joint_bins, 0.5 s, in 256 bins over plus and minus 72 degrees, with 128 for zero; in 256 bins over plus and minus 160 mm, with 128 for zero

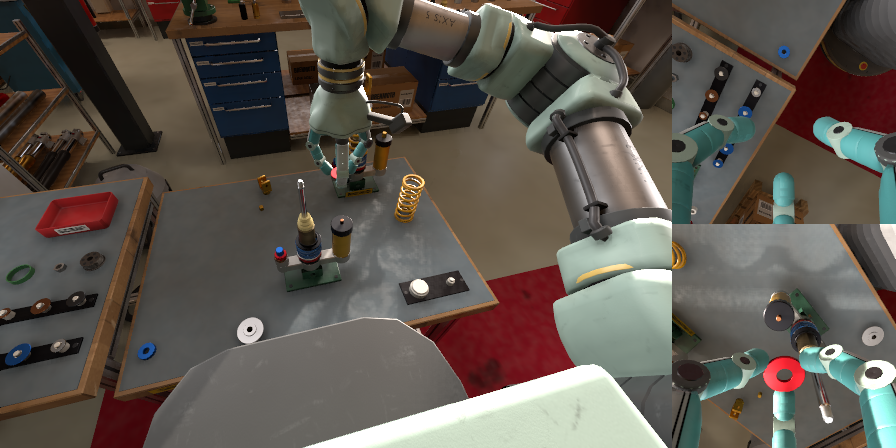R joints 99 28 -78 102 -127 132 98, 469 -110 1053, 0 0 -100, -34 94 0, 28, tips 0 -22 146, 20 11 147, -19 11 146. L joints 145 71 -113 118 -113 137 -124, 334 379 1130, 0 0 -100, -49 -87 0, 52, tips 0 34 147, 29 -17 147, -29 -17 146. Torso joints 331. Base. Head -13 50. Camera 100 -16 1365, 62 -15 -77, -23 -97 0

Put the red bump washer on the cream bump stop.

128 114 128 120 127 127 134 24 128 128 128 127 128 127 128 128 128 128 128 128 128 128 128 128 92 128 128 128 128 128 128 128 128 128 128 128 128 128 128 128
